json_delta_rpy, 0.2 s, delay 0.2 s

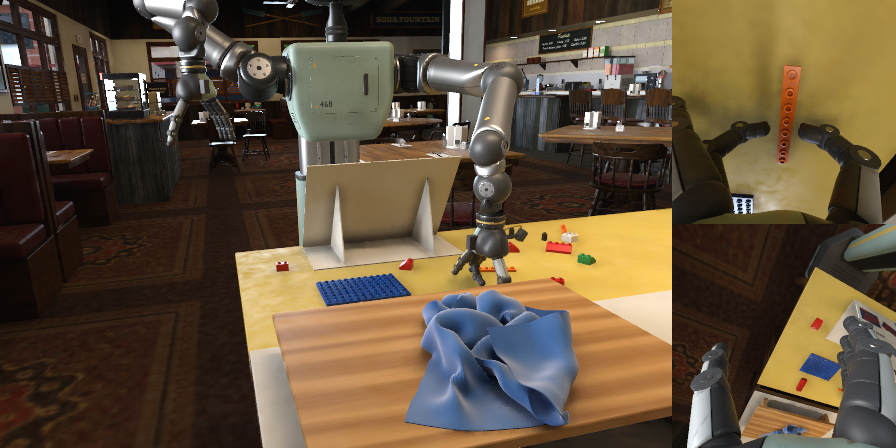R 279 -402 349, 0 0 -100, -49 87 0, 126, tips 0 -75 145, 23 74 147, 0 74 147, -23 74 147. L 620 193 8, 0 0 -100, 100 6 0, 29, tips 0 24 129, 23 -103 129, 0 -22 130, -23 -103 129. Base. Camera 1552 -350 450, -94 21 -26, 22 97 -3

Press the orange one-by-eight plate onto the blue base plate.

{"left": {"position": {"x": 0.1, "y": -0.9, "z": -1.4}}}
